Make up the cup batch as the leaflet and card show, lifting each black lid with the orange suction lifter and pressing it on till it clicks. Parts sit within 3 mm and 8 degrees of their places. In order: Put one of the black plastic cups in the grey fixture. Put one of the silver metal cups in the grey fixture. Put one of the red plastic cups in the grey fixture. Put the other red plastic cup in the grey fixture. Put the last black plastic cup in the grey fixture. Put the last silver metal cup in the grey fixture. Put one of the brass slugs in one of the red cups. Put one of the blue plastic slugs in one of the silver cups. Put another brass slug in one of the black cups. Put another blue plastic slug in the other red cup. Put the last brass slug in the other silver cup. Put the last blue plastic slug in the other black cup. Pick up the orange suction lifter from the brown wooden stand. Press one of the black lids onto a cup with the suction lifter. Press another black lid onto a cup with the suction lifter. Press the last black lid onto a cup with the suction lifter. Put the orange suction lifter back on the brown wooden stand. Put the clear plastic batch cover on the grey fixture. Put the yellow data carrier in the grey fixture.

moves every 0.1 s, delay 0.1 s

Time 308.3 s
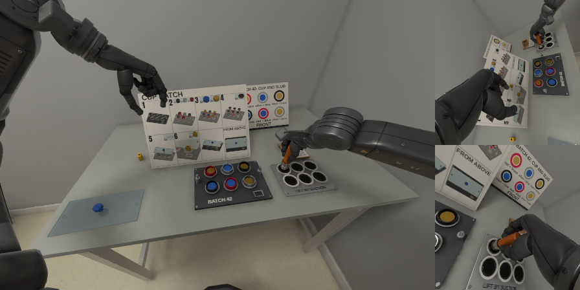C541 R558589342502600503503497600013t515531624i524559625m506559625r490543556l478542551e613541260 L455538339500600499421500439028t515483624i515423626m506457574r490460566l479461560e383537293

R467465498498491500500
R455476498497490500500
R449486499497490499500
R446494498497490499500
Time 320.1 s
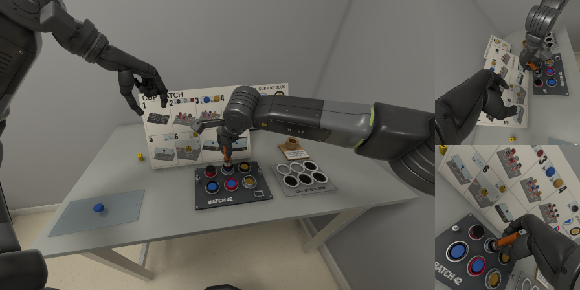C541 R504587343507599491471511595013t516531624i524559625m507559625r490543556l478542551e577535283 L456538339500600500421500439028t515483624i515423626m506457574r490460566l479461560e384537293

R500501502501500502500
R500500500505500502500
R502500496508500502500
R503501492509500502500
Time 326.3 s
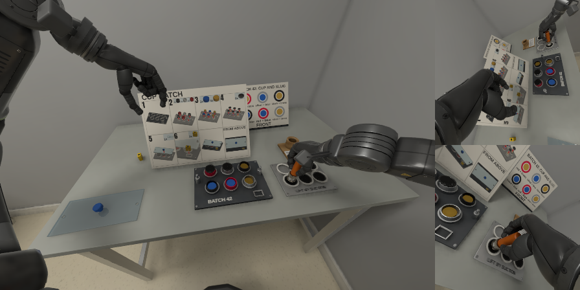C541 R560595328503600505488495599013t515531624i525559625m507560625r490543556l478542551e621539248 L455538339500600500421500439028t515483624i515423626m506457574r490460566l479461560e383537293

R501501499
R501494499
R500486499
R498475499500498500500e498486498
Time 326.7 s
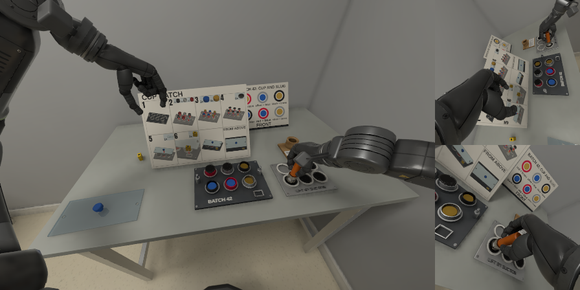C541 R560593328502600505488495599013t515531624i525558625m507560625r490543556l478542551e621539248 L455538339500600500421500439028t515483624i515423626m506457574r490460566l479461560e383537293

R493466498499495499500e495482501
R480463497498492499500e490478507
R466467496497491499500
R455475497498490499500
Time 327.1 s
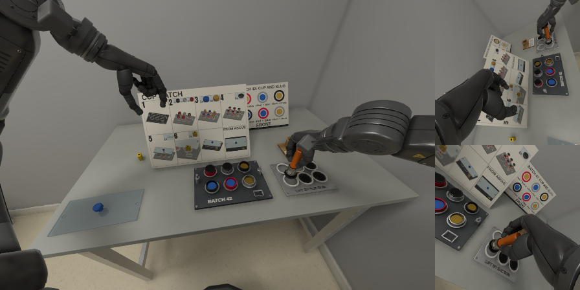C541 R553580328503600503479497598013t515531624i525558625m507560625r490543556l478542551e617531251 L455538339500600500421500439028t515483624i515423626m506457574r490460566l479461560e383537293

R449487496498490499500
R445494496498490499500
R445497496497490499500t502522493
R445498495497489499500e464490529
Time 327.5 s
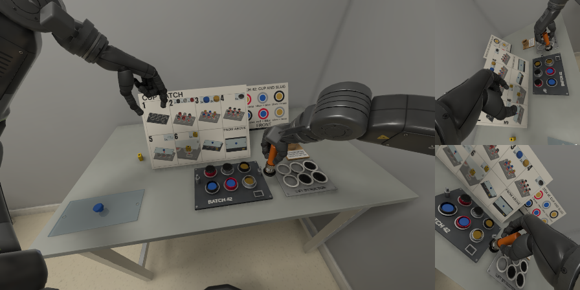C541 R531577327505600500466502594013t515531624i525558625m507560625r490543556l478542551e606527263 L455538339500600499421500439028t515483624i515423626m506457574r490460566l479461560e383537293

R445499495498489500500
R446499495498490500500
R446499495498490499500
R448501495498490499500
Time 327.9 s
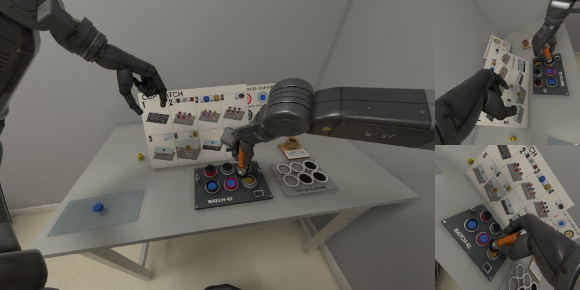C541 R509577325507600497452506588013t515531624i525558625m507559625r490543556l478542551e591524273 L455538338500600500421500439028t515483624i515423626m506457574r490460566l479461560e384537293

R450504495498491500500
R458509496498492500500
R468513497499493500500
R482515498499495500500
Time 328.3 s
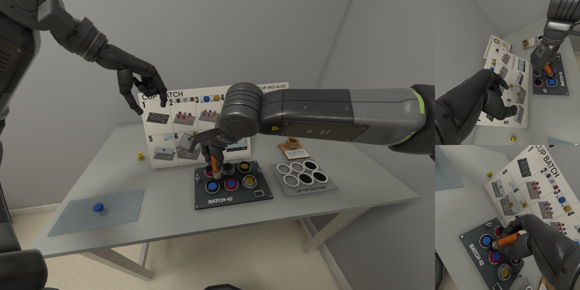C541 R492580324508600495442509581013t515531624i525558625m507559625r490543556l478542551e577526280 L456538338500600500421500439028t515483624i515423626m506457574r490460566l479461560e384537293

R493514498
R499508499
R500504499
Rt503523492
